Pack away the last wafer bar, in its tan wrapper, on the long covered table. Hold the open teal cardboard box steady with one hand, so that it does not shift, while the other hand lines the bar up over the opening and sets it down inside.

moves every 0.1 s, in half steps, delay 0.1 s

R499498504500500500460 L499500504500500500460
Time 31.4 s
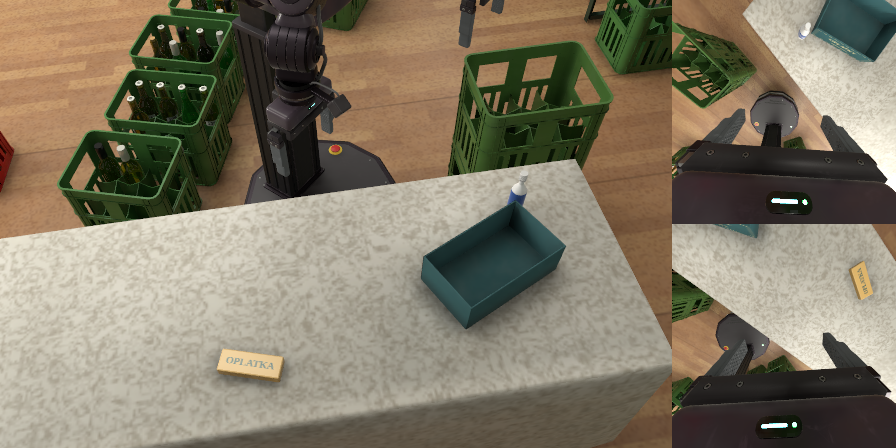C554 R477697430500600500438500421110e415621472 L558680487500600500438500421110e547615563

R490502500497498497460e491502504 L501504498498502499460
R476506496492496492460e467506518 L505512488493502496460e505502503
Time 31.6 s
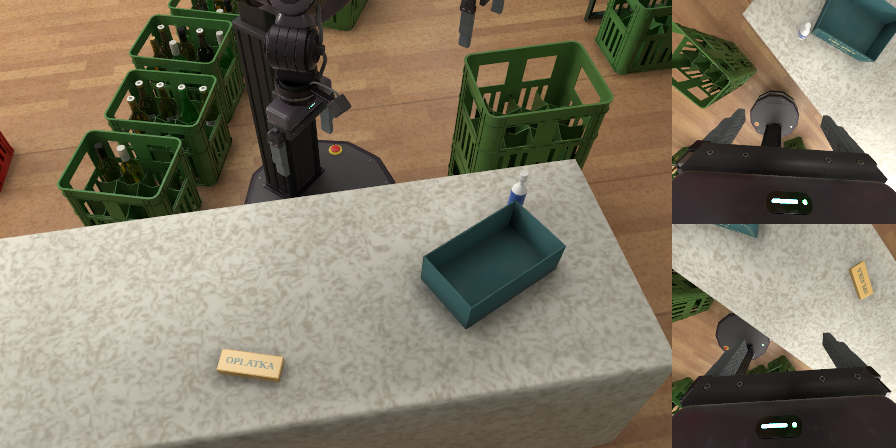C554 R477697430500600500439500421110e415621472 L559681487500600500438500421110e547615563

R458514488486494485500e445514534 L511524477487506491500e516506504
R441524478483490480460e422532544 L516536463483510488460e527516501
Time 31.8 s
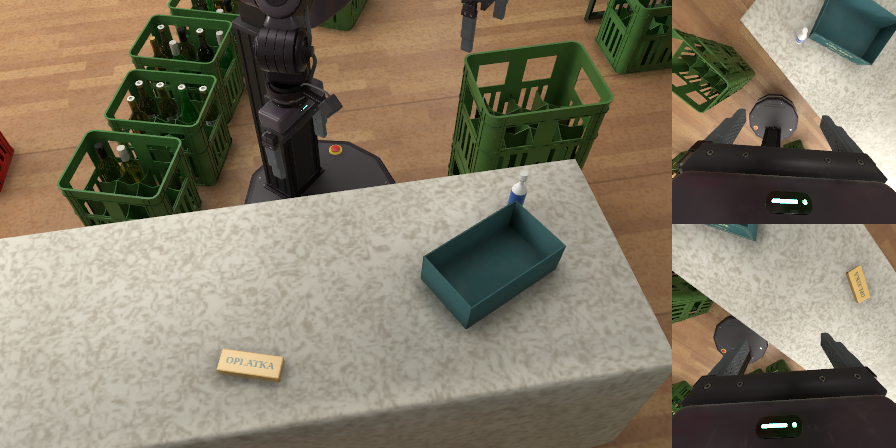C554 R473698429504600496440500420097e411621474 L560683485503600497437499422100e548615563

R434532465480486478500e422544544 L518548450478510485460e536530495
R434542451479484481500e438540542 L522554441473512482460
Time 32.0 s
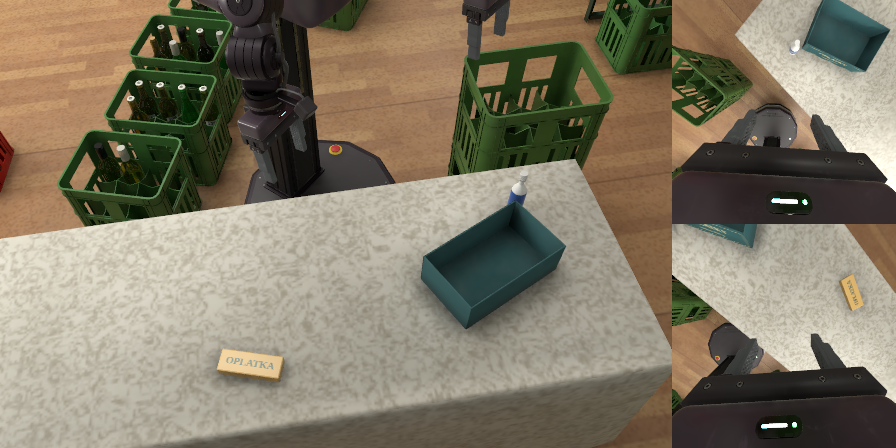C554 R466702426513599490444499417069e402625480 L562687480507599490434497425072e551616564

R437548439482484484500 L525558436473512482460
R445552435484484487500 L526560438475512482461e534550481
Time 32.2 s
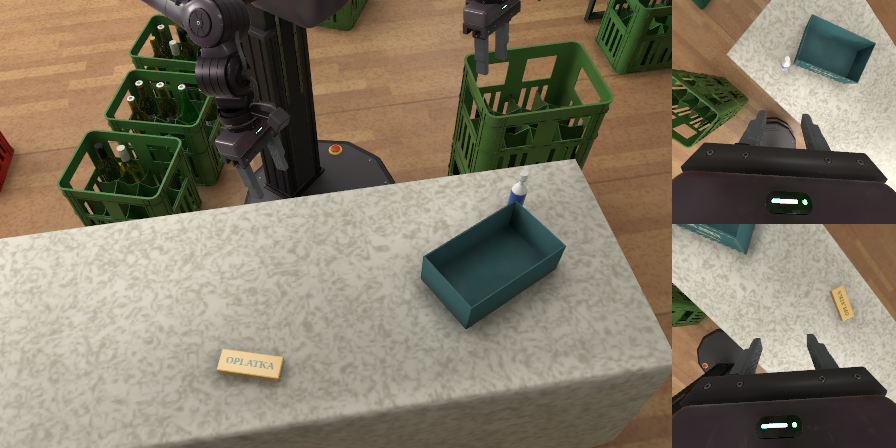C554 R459707419522596484449497414065e394629485 L564694473513597479430495429043e555620563

R452554432485484491500 L525562442475512482500e534556479
R459556428488486493500 L523562445477510481500e528558481
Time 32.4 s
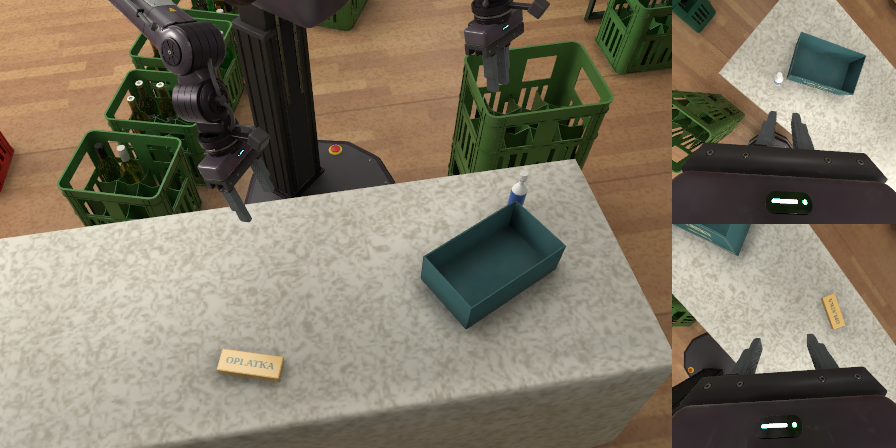C554 R454713411527594480455494411065e391632486 L567701466519594470427493432014e559625562

R465560426491486496500 L520560450479510481500e521558476
R471562427493486498500 L519560452479510481500
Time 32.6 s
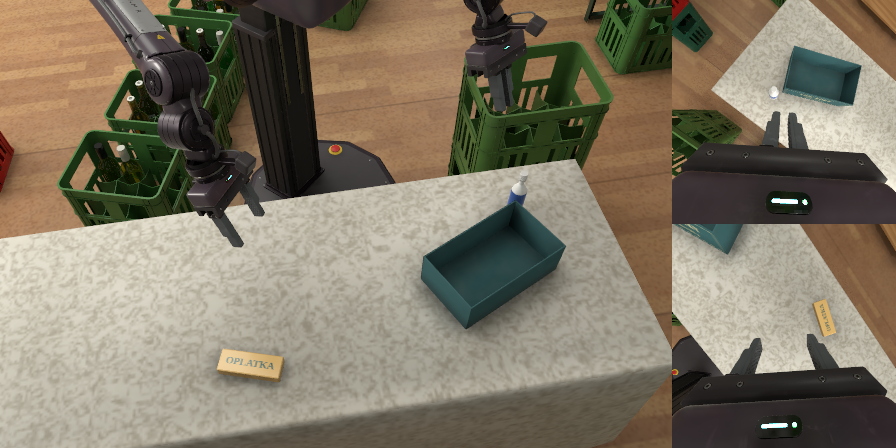C554 R450719403531593478460492409065e391635484 L569708459524589462424493436011e562631560

R478564427496486499500 L517562454481508482500
R482566426496488499500 L516562459481508482500e508562475
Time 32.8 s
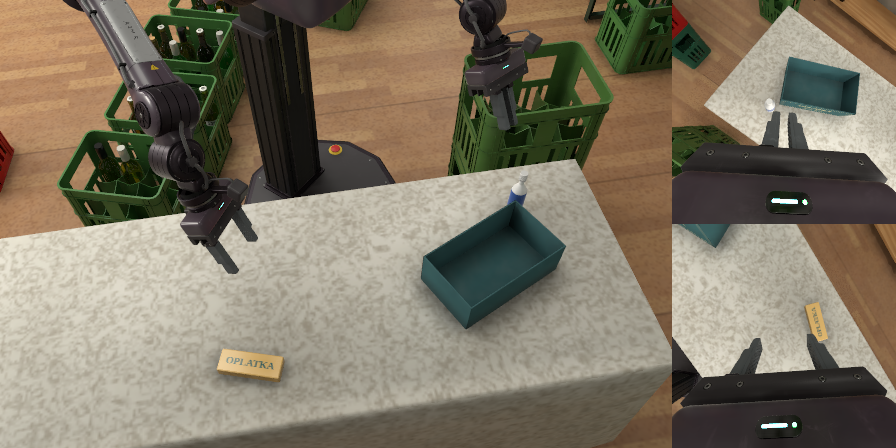C554 R447727394533592478465490407065e393638478 L572715454529584455421494439011e564636558

R486570427496488501500 L515562461484508484500e514576480
R489572433497488503500 L516566465484506485500e507574478
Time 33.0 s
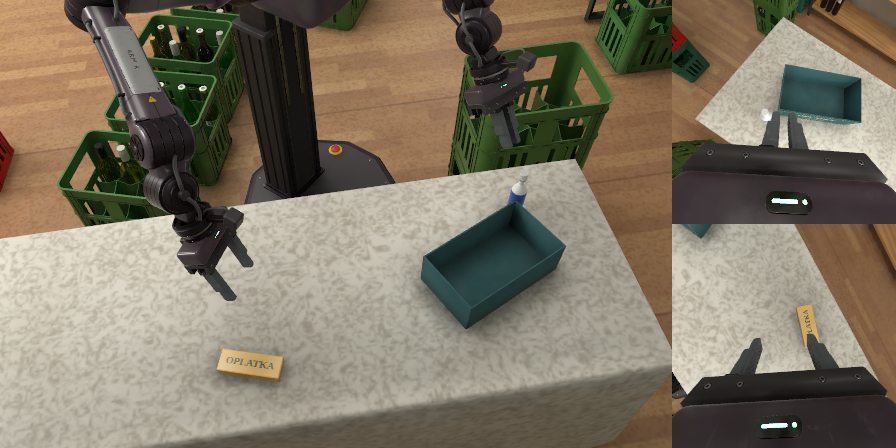C554 R445734385534591479470489405065e396643472 L573722449533579449419496442011e565642555

R492570442497490503500 L514562472486504487500e502566483
R492562452496492501500 L509554479489504488500e500562485
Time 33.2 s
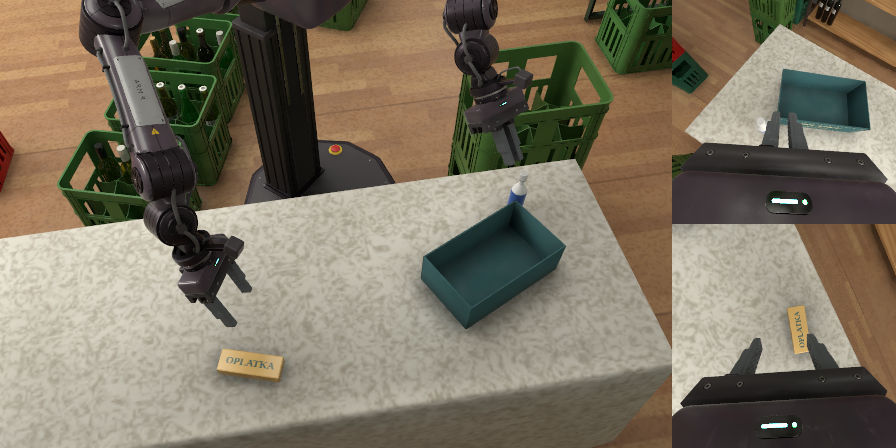C554 R444742378534592479475488404065e400651465 L575729445536575444418497443011e566650554

R490556461498494500500 L506548484491504490500e493548487
R489556474500494500500e561626464 L505542488492504492500e493544487
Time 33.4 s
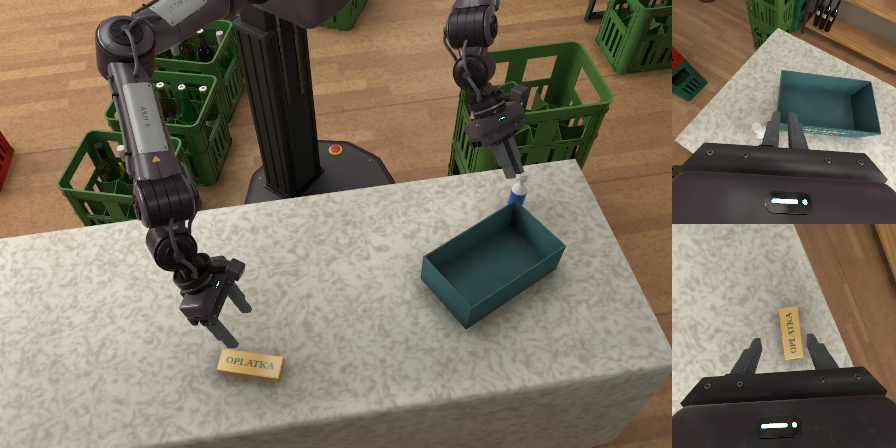C554 R443749371535591479478486404065e404661460 L576735442538571441417498445011e567657553

R497558488502494501500 L503538489494502493500e494550493
R505534488499496502500 L505530495495502495500e496538493
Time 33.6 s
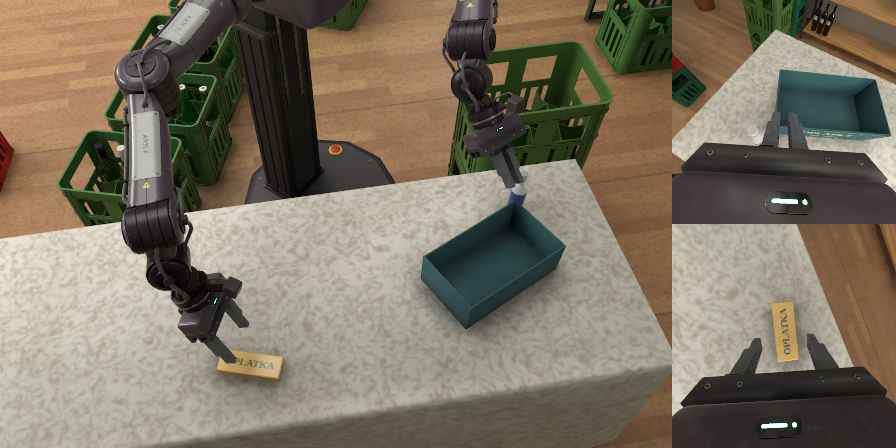C554 R442756368536591480480487403065e410675456 L576740440539569439416500446011e567661552

R506520499500496500500 L504520499
R500506502
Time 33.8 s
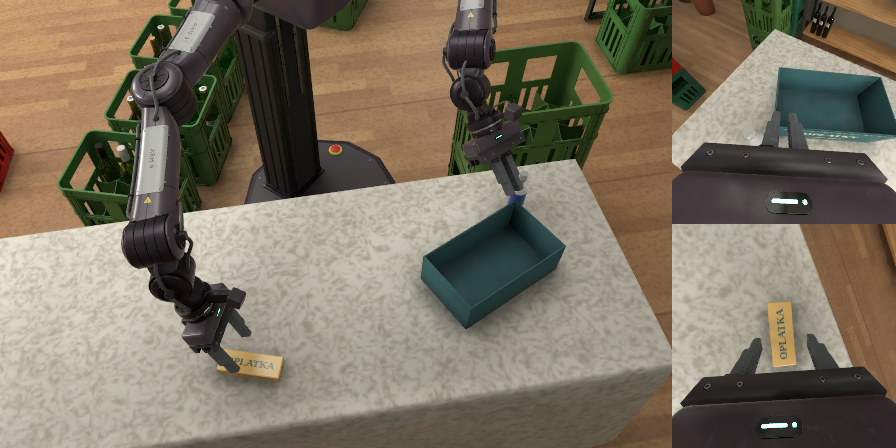C554 R443760366535592481482487403065e416680454 L577743439540567437416500446011e566665551

L497500505
R498498509
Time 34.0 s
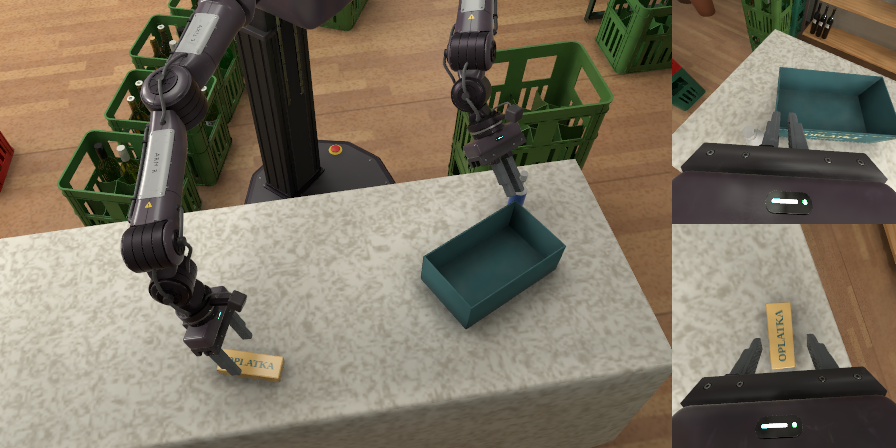C554 R443760366536591481482487402065e420681452 L577744439540567437416500446011e566666551

L499498504
hold
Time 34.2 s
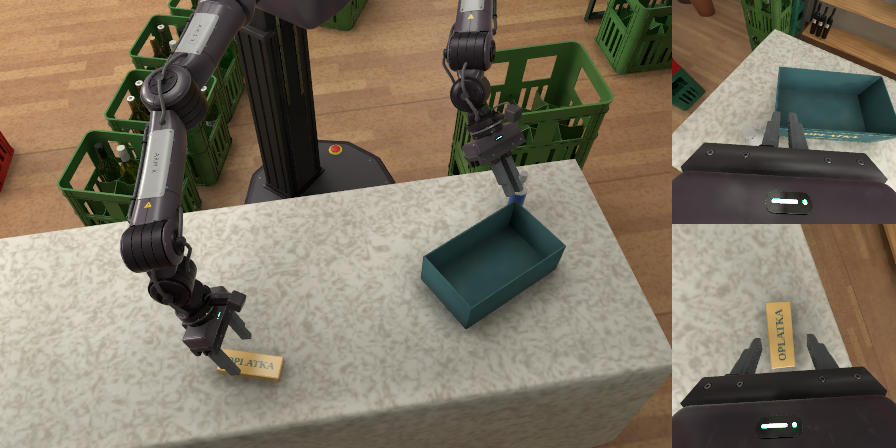C554 R443760366536591481482487402065e420681452 L577744439540567437415500447011e566666551

hold
hold
hold
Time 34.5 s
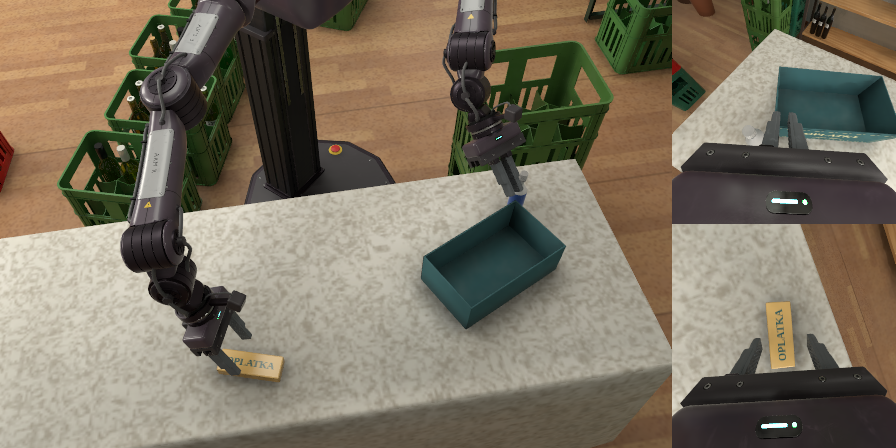C554 R443760366536591481482487402065e420681452 L577744439540567437415500447011e567666551

L499496504
L500496506
hold
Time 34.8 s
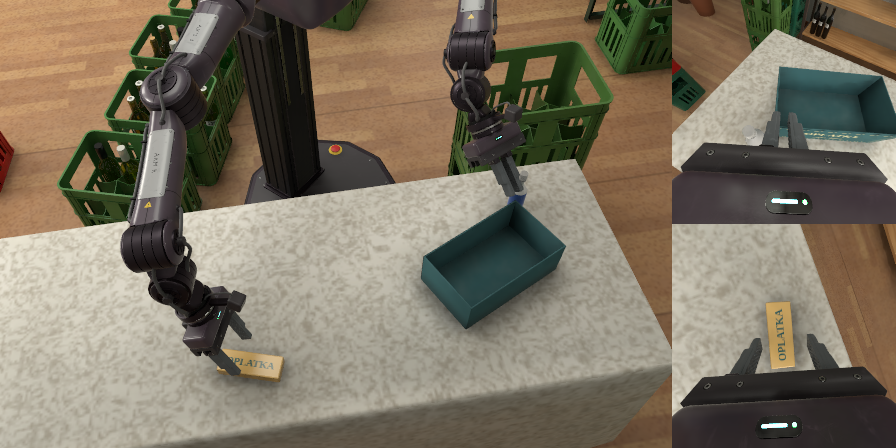C554 R443760366536591481482487402065e420681452 L577744439540567437415500447011e567666551

hold
R500498508500500500503
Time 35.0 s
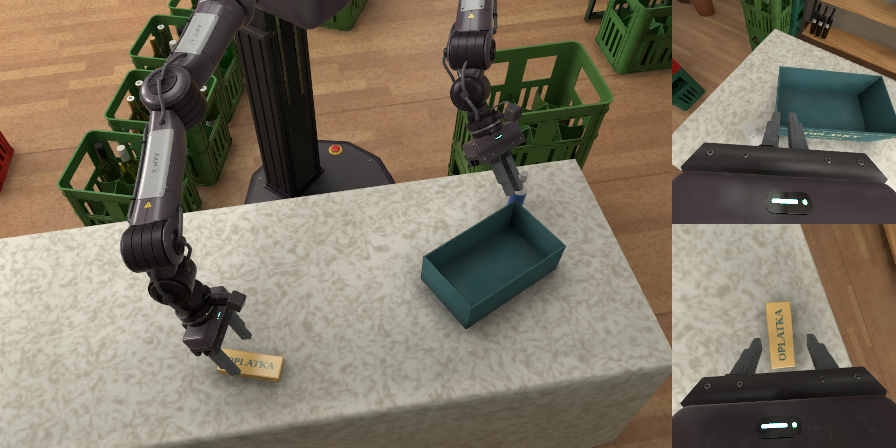C554 R443760366536591481482487402065e420681452 L577744440539567437415500447011e567666552

R491502513 L503504503
R486510518502502501500 L505510505
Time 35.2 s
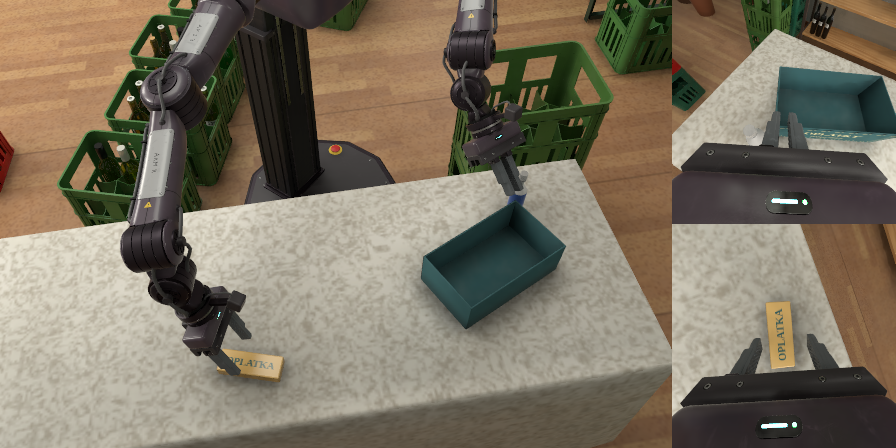C554 R443760366536592481482487402065e420681452 L577744440540567437415500447011e567666552

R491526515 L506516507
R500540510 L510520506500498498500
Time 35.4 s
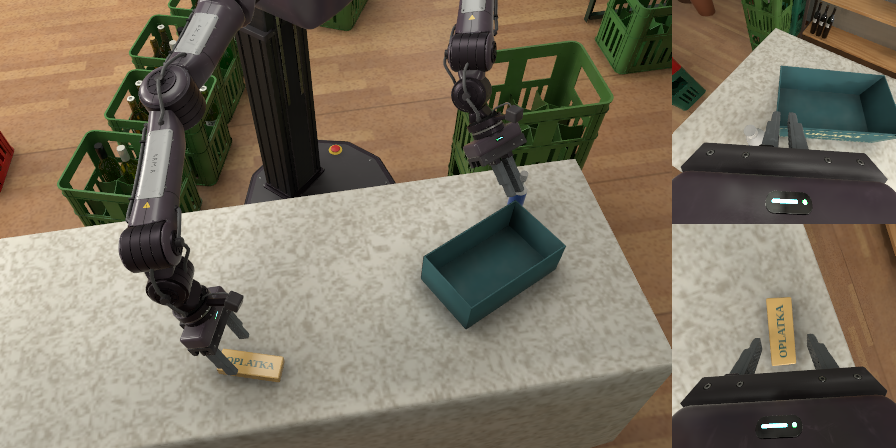C554 R441762367535592482482488402068e420682452 L578745440540567437416500447011e567667552

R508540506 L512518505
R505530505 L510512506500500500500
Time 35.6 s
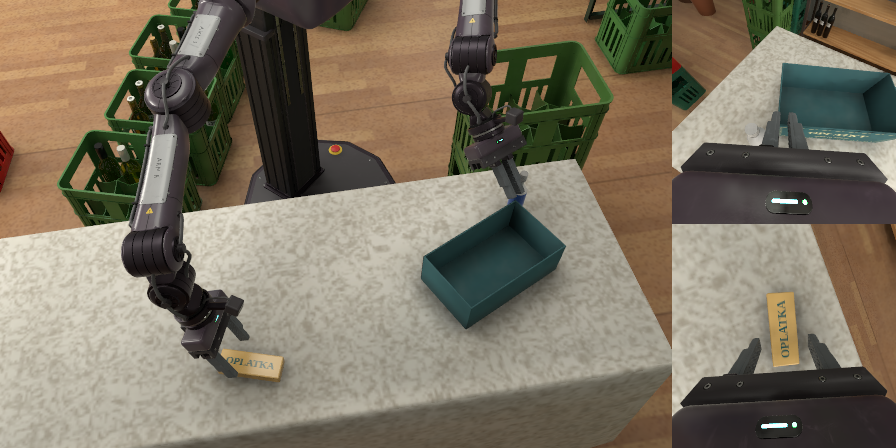C554 R441766367535592482481488402068e423684452 L579748440540567437416500446011e567668552

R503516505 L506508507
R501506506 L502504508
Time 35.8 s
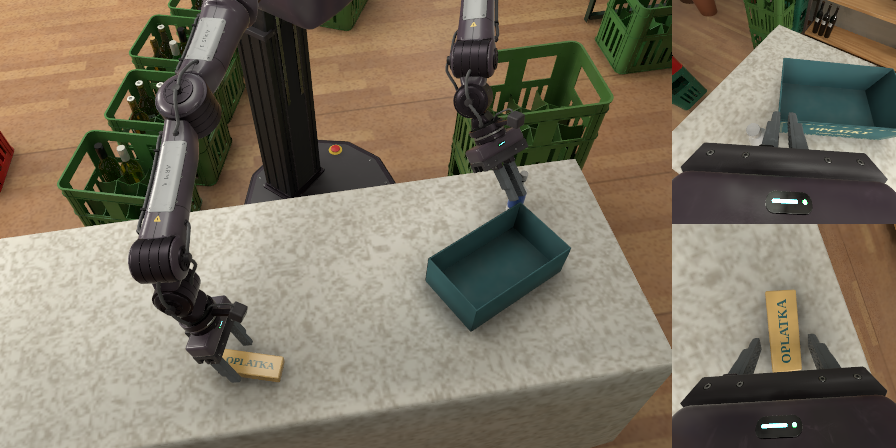C554 R442770367535592482482488402068e427685450 L580749440540567438416500446011e567669552

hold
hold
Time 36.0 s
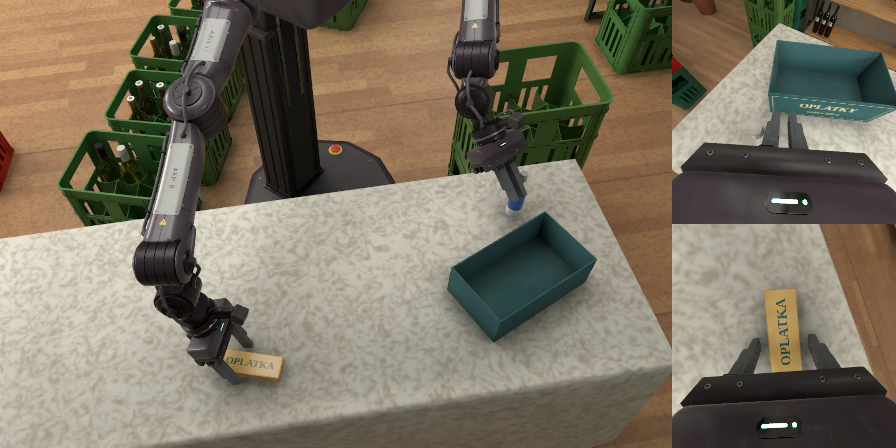C554 R442772366535592482481488402068e430685450 L580750441540567438416500446011e567670552

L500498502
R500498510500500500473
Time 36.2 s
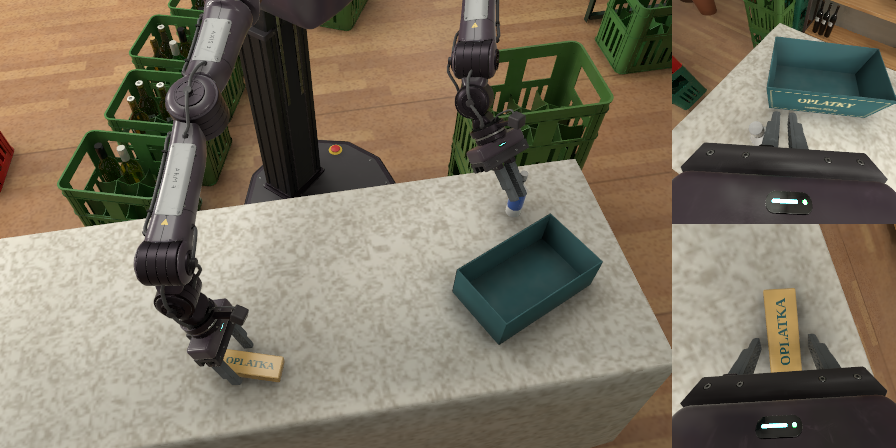C554 R442772366535592482481488402068e430685450 L580750441540567438416500446011e567670552

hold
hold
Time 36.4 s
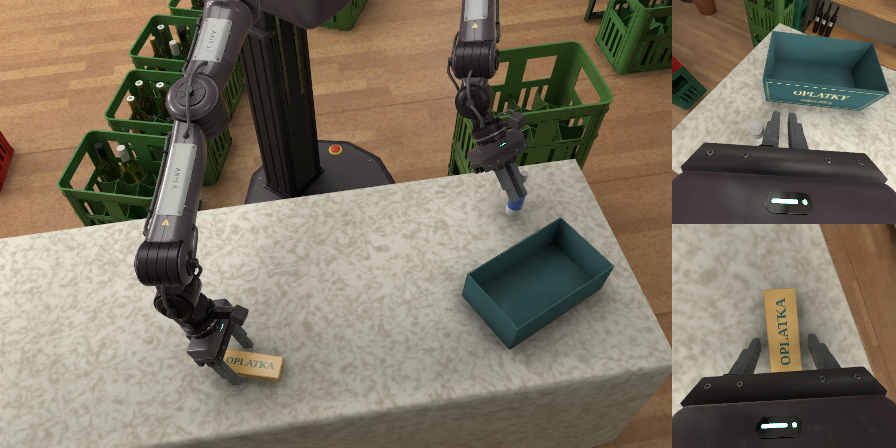C554 R442772366535592482481488402068e430685450 L580750441540567438416500446011e567670552

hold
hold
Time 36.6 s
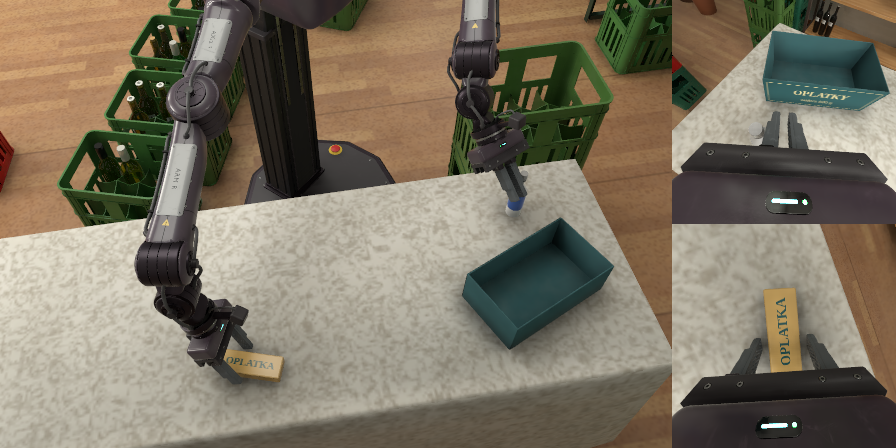C554 R442772366535592482481488402056e430685450 L580750441540567438416500446011e567670552

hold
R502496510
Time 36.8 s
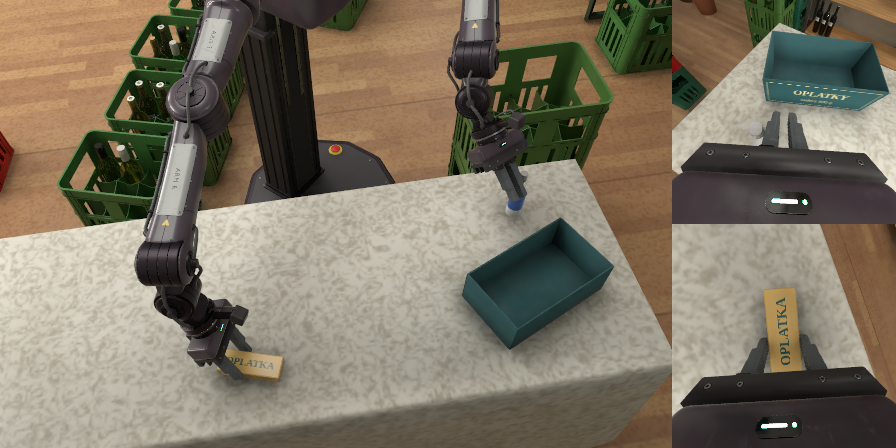C554 R442772366535592482481488402045e430685450 L580750441540567438416500446011e567670552

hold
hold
